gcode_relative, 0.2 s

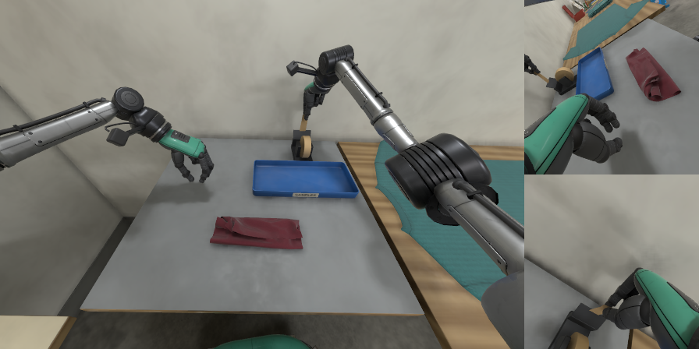R 765 -255 149, 2 0 -100, 99 -14 2, 0, tips 15 40 125, 16 52 126, 6 45 63, -10 43 56, -22 42 51. L 544 119 83, -9 0 -100, 1 100 0, 14, tips 15 -32 124, 23 -61 125, 6 -62 125, -10 -40 66, -22 -39 59. Base. Camera 177 -11 432, 71 -11 -69, -12 -99 3

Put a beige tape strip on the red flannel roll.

T1 G91 G1 X-5.6 Y0.8 Z10.2
T2 G91 G1 X0.0 Y0.0 Z0.0 A0.0 B0.0 C0.0 S14.7
